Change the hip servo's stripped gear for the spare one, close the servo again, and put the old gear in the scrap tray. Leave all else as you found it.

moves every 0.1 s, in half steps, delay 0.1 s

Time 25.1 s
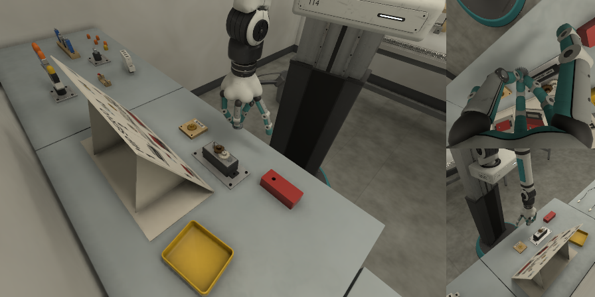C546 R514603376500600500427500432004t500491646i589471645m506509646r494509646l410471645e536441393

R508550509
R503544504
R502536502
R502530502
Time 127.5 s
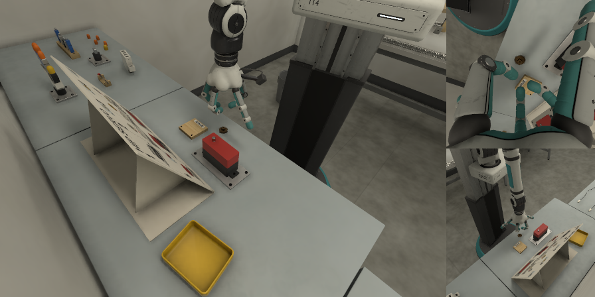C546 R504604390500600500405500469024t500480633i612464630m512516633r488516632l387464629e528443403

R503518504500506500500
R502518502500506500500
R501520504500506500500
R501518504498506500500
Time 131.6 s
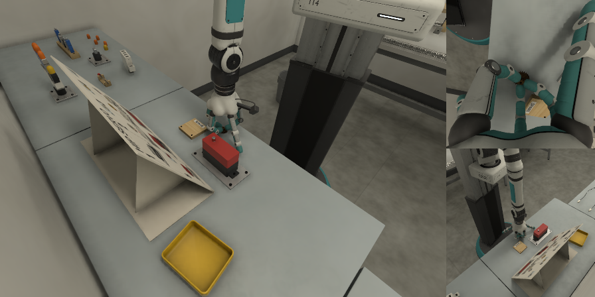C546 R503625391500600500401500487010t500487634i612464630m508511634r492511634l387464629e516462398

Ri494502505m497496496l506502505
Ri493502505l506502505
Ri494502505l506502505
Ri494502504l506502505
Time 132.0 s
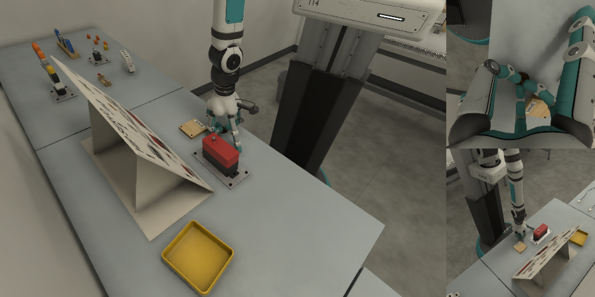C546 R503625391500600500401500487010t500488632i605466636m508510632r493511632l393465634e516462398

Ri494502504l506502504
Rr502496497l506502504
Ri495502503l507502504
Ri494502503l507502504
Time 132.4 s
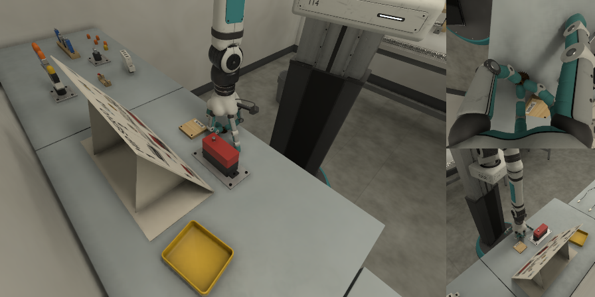C546 R503625391500600500401500487009t500488632i599468640m508510632r492510632l400468639e516462398

Rl507502504
R502498502i494502503l506502503
R502496502i493502504
R500492502
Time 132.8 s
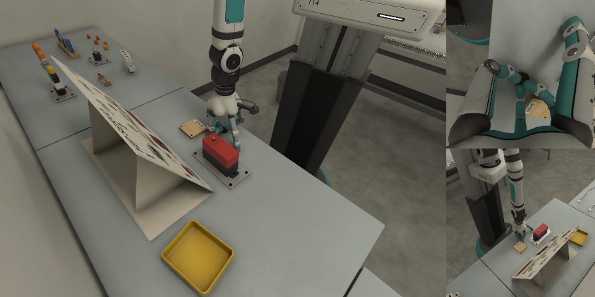C546 R504625391500600500401500488009t500488632i597469641m508510632r492510632l408470644e516462398

R500490500i493502503
R500490500
R498490500
R498488502
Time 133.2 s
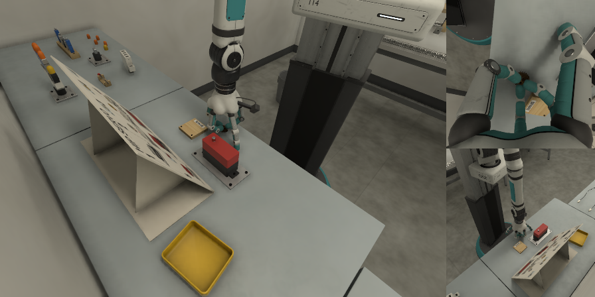C546 R504624391500600500401500487009t500488632i589471645m508510632r492510632l410471645e517460398

R500488502
R502490502t500504498m499497498r502497498
R502492502t500503498i502499500r502498498l499500500
R500494502i503499499m499498499l498499499
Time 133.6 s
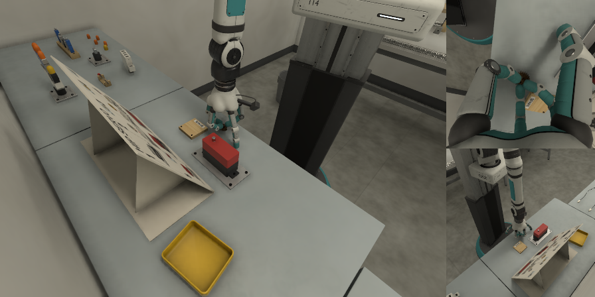C546 R503622391500600500401500487009t500488632i589471645m508510632r492510632l410471645e518458398

Ri503499499l498499499
Rl498499499
hold
hold
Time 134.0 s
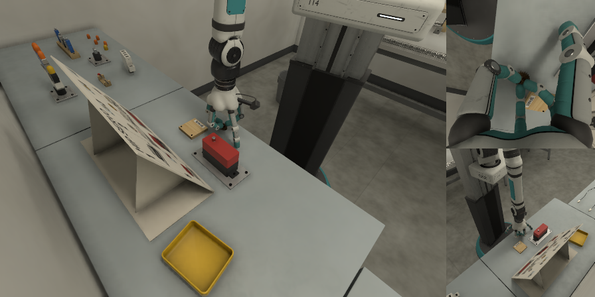C546 R503621391500600500401500487009t500488633i592470644m508510632r492510632l408470644e518458399

R505498497
R511498494500502500500i501500499m498498498l499500499
R516498489
R520498486500502500500
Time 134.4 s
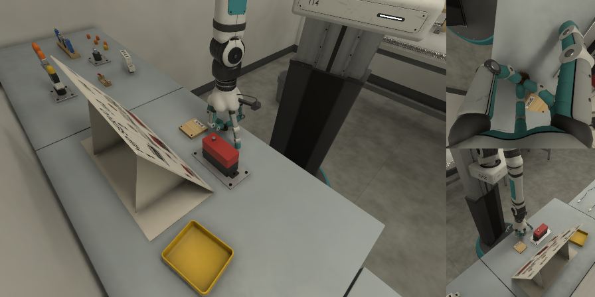C546 R504621390500600501401500488009t500488633i592470644m508510633r492510632l407470643e518458398

R521496483
R523496481498502500500
R528498478498504500500
R534498477500504500500
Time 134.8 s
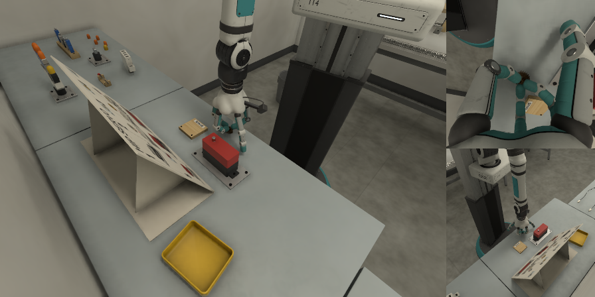C546 R509621386500600500401500489009t500488633i593470643m508510632r492510632l407470643e521457394

R537496472500504500500
R536496468500504500500
R537496464500504500500
R537496460500506500500
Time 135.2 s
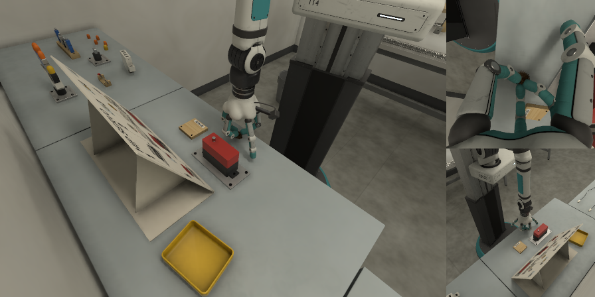C546 R516620380500600500400500493009t500488633i593470643m508510632r492510632l407470643e526457387

R537496460500506500500
R535498460500504500500
R535498460500504500500
R533498461500506500500
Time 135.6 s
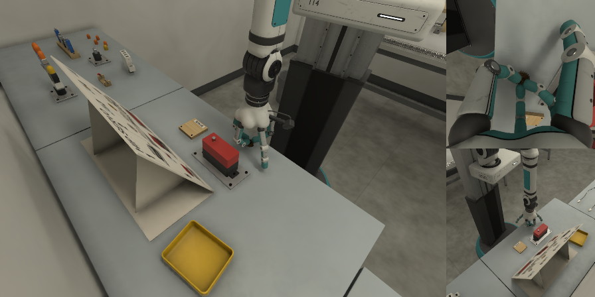C546 R525620371500600500400500497009t500488633i593470643m508510632r492510632l406470643e533456380

R531498461
R530498459500504500500
R528498459500506500500
R524498460
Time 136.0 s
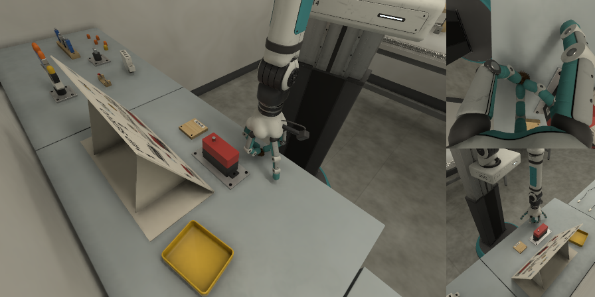C546 R532620361500600500400500500009t500488633i593470643m508510632r492510632l406470643e540457373

R517498464500504500500
R512498467
R510498469498502500500
R508498472498504500500
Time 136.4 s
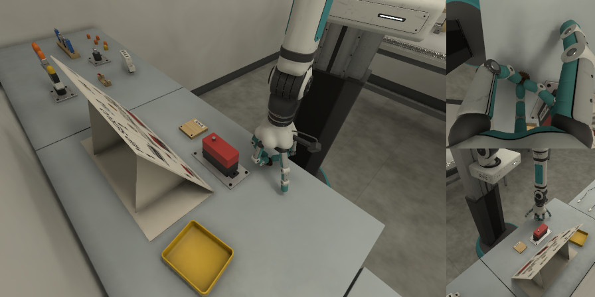C546 R536620353500600501400500503009t500488633i593470643m508510632r492510632l406470643e546457369

R506496478
R505496483
R502498489
hold
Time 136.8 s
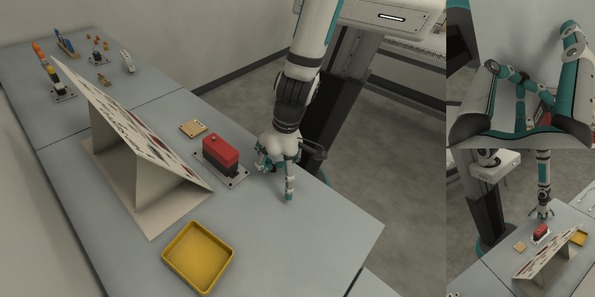C546 R538620347500600500400500505009t500488633i593470643m508510632r492510632l406470643e548458367

hold
hold
R497496495500502500500
R493494485500504500500
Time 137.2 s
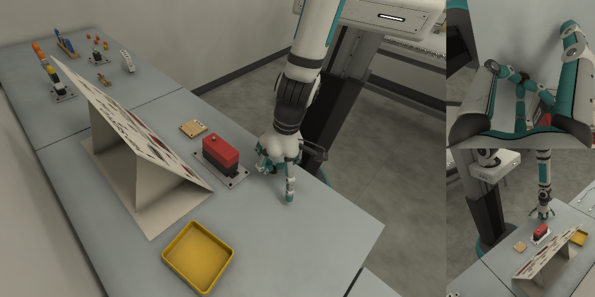C546 R538620346500600500400500506009t500488633i593470643m508510632r492510632l406470643e549458367

R490492480500504500500
R487490476500504500500
R486490472500504500500
R486490470500506500500
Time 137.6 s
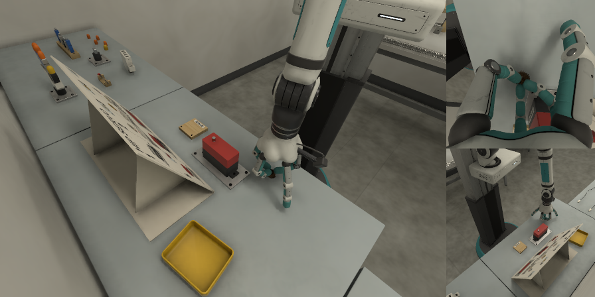C546 R535619341500600500400500509009t500488633i593470643m508510632r492510632l406470643e549458366

R483490469500506500500
R481488465500506500500
R477488460498506500500
R475488456498508500500
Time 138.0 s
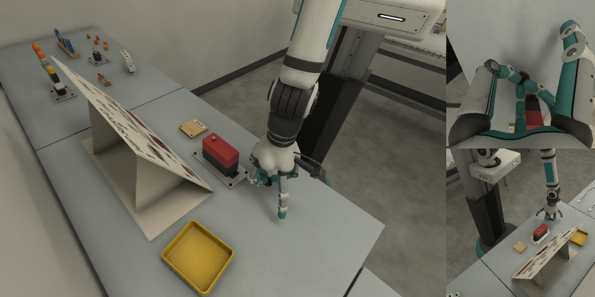C546 R531617333500600500401500513009t500488633i593470643m508510632r492510632l406470643e549459366

R474488454500508500500
R472488455500508500500
R470488453500510500500
R466492454500510500500
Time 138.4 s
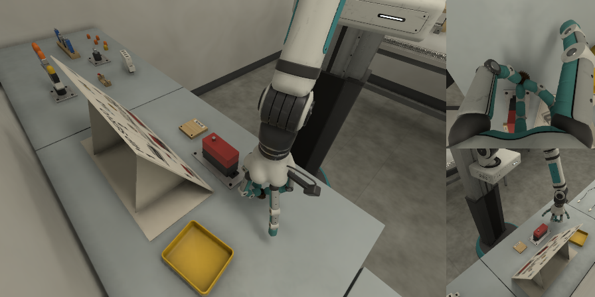C546 R525614322500600500402500520009t500488633i593470643m508510632r492510632l406470643e548461365

R460494457498508500500r501499499
R457494460498508500500
R457494462500508500500
R458494464500508500500
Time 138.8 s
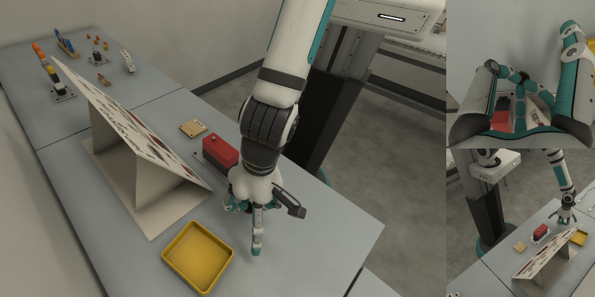C546 R517613312500600500404500526009t500488633i593470643m508510632r492510632l406470643e546466363

R456496466498508500500
R455498469498510500500
R455498469498510500500
R455500469500508500500
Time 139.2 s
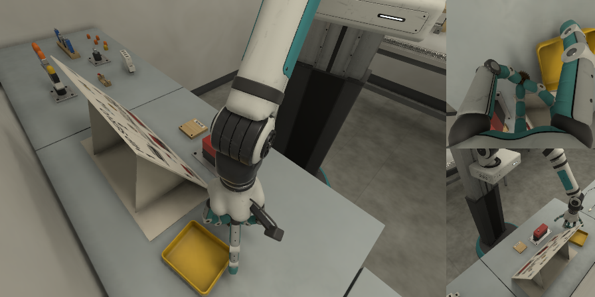C546 R507613304500600500406500533009t500488633i593470643m508510632r492510632l406470643e543473362

R455500470500506500500
R457500472498506500500
R462498475498506502500
R467498478498506502500
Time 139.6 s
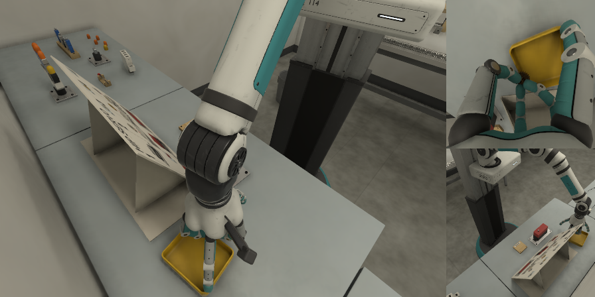C546 R497614297500600500407500538009t500488633i593470643m508510632r492510632l406470643e539482361

R472500481500506500500
R474502485500506500500
R477504486
R481506490498504500500
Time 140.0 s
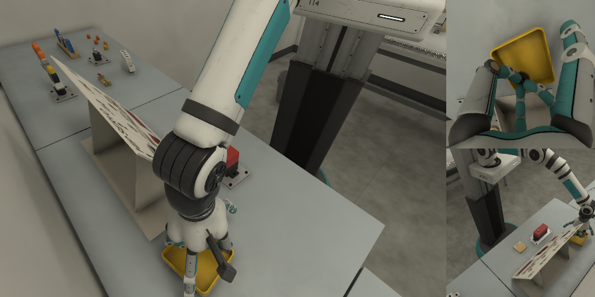C546 R491614292500600500409500542009t500488633i593470643m508510632r492510632l406470643e537490361

R489510494
R493510497500502500500
R496508499
R496504501
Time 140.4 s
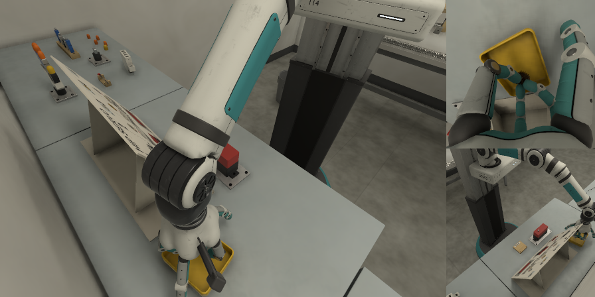C546 R488617291500600500410500544009t500488633i593470643m508510632r492510632l406470643e536496361

hold
hold
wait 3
R500502502
R500508502
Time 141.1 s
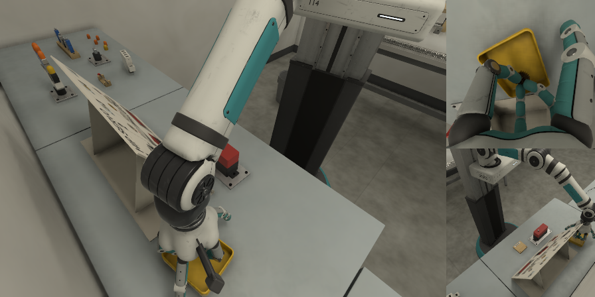C546 R488617290500600500410500544009t500488633i593470643m508510632r492510632l406470643e536498361

R500512502
R498514502
R501514504
R501510504
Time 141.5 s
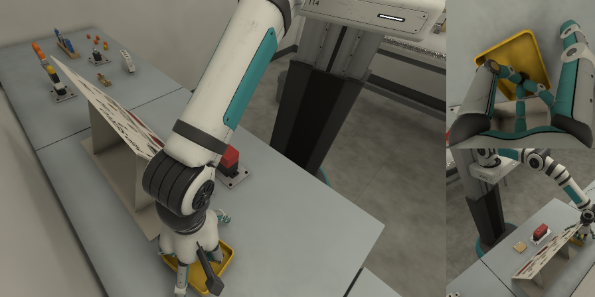C546 R488620290500600500410500544009t500488633i593470643m508510632r492510632l406470643e536501361

R500508502
R500506502
R501504504
R498502502
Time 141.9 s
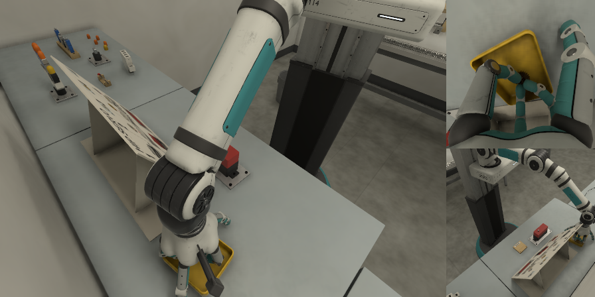C546 R488623290500600500410500544009t500488633i593470643m508510632r492510632l406470643e536503361

hold
hold
hold
hold
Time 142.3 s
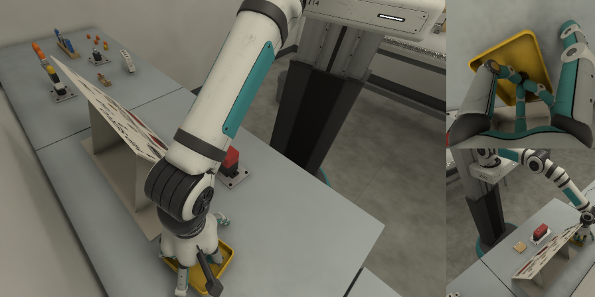C546 R488623290500600500410500544009t500488632i593470643m508510632r492511632l406470643e536504361

Rt500503498i499500501m497498498r502498499l501500501
Rl502501501
Ri498501501
Rl502501501
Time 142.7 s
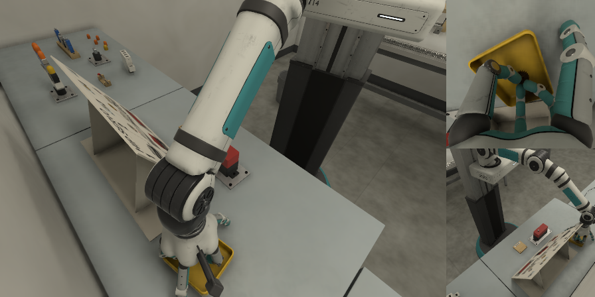C546 R488623290500600500410500544009t500488632i593470643m507511632r492511633l407470643e536504361

Rm498498498
Rt500501499i501499500m499499499r501499499l499500500
Rt500499500m500501500r500501500
Rm501501500r499501500
Rt500499500
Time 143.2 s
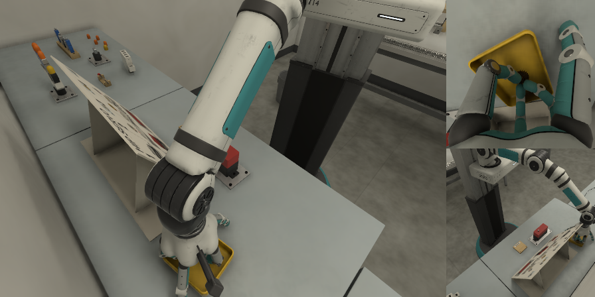C546 R488623290500600500410500544010t500488632i593470644m507511632r492511633l408470644e536504361

R501498504t500495500i509497494m503503500r498503500l491497495
Rt500494500i512496492m503504500r497504500l487495492
Ri515495489l487496491
Ri511497492l490497492
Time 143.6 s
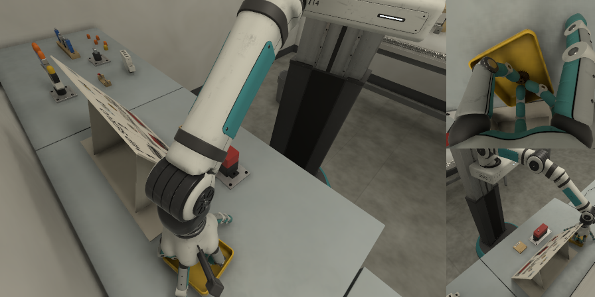C546 R488623290500600500410500544019t500483632i601467638m510514632r490514632l398467638e536504361

Ri508498493l492497493
Ri505499496
Rl497499497
hold
